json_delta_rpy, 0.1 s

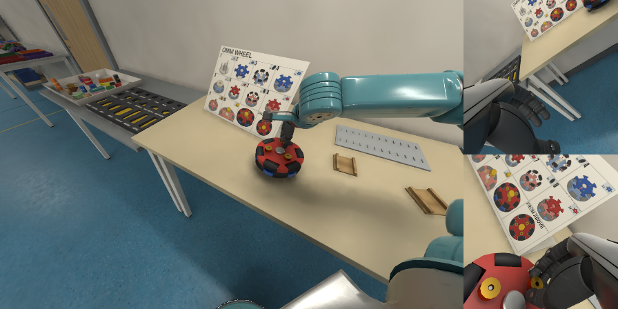R 479 -336 88, 3 -1 -100, 79 -61 3, 14, tips 14 33 124, 24 62 125, 7 62 125. L 363 361 173, 0 0 -100, -82 58 0, 31, tips 15 -24 125, 24 -70 126, 6 -70 125. Base. Head -23 44. Camera 192 -31 404, 66 -27 -70, -38 -92 0

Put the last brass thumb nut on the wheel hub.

{"right": {"position": {"x": -0.1, "y": -0.6, "z": 0.9}, "rotation": {"roll": 0.0, "pitch": -0.1, "yaw": -11.0}, "grip": 0.00}}
